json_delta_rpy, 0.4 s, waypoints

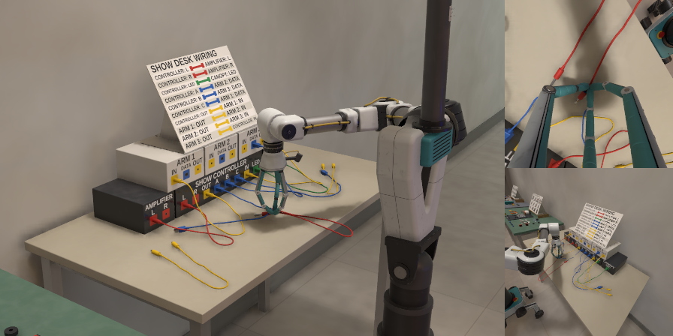R 549 -215 39, -1 -4 -100, -32 95 -3, 1, tips 0 -6 200, 5 6 199, -4 6 198. Base. Camera -568 1484 940, 54 -76 -35, -81 -58 1

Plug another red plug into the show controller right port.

{"arm": {"position": {"x": -4.3, "y": -0.9, "z": 14.9}, "rotation": {"roll": -2.1, "pitch": 6.4, "yaw": -0.2}, "grip": 0.03, "thumb": {"thumb_x": 0.0, "thumb_y": 17.3, "thumb_z": -6.9}, "index": {"index_x": -2.4, "index_y": -4.2, "index_z": -1.5}, "middle": {"middle_x": 8.0, "middle_y": -16.8, "middle_z": -4.9}}, "base": {"forward": 0.1, "left": 0.1, "turn_left": 0.0}}
